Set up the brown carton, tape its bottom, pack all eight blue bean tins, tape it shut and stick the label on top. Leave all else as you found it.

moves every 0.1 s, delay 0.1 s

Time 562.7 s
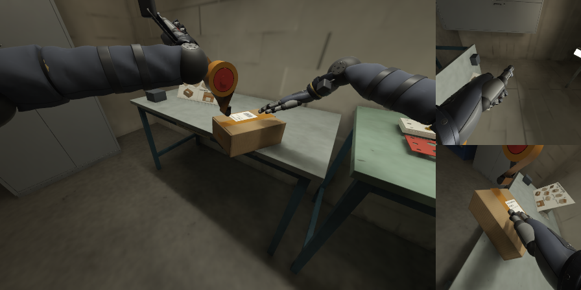C534 R565564381496600503425495566030t555604575i527643597m505653602r483645597l461620589e614531293 L479484387528441576581472448000t565405580i522454574m505458571r489459569l471453574e422513297 E497534

R501526501e505511499 L499513500
R501524500e505510498 L500513500
R500517499500500500500m499499502e503506499 L501512499
R500515500m499498503 L500513501
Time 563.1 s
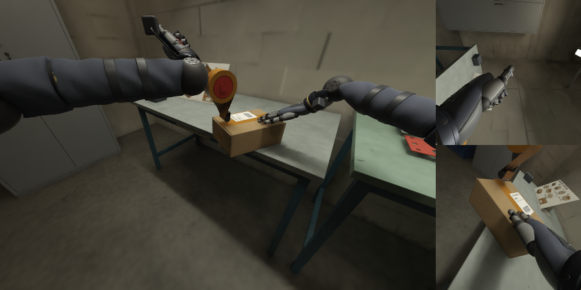C534 R566574382494600506425492566032t555604575i526645595m505657597r482646596l461620589e617536293 L479491387527440575581472448000t565405580i522454574m505458571r489459569l471453574e421515300 E497534

L500514503
R499510500i500497503m499494507 L500513502
Ri500497504m499494508r500497503 L500508501
Rr500497504 L500504502l500501498
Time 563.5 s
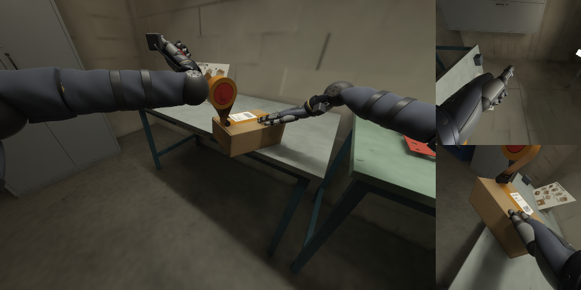C534 R566575382493599508425489565033t555604575i526645594m505658596r482647595l461620589e618537292 L479495387527440575581472448000t565405580i522454574m505458571r489459570l471453574e421517300 E497534

Ri501497504m499493508r500496504 Lm500499495
Ri501496505m499491510r500496505
Rm499491510 L499502502
Ri501496505r501496505 L494503501500500499500
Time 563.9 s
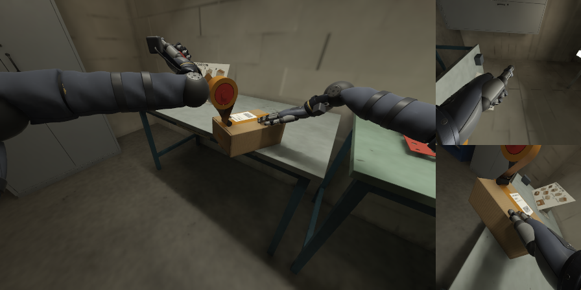C534 R566575383492599508425489565032t555604575i526645595m504657597r482646596l461620589e618537292 L479496387527440575580471448000t565405580i522454573m505458570r489459569l471454573e421517301 E497534

Ri501497504 L488504499501500497500i500501496m500499495
Ri501496504m499491510 L482507497502500495500
Ri501495505m499490511 L479509495502500494500r500500496
L475513492503500492500
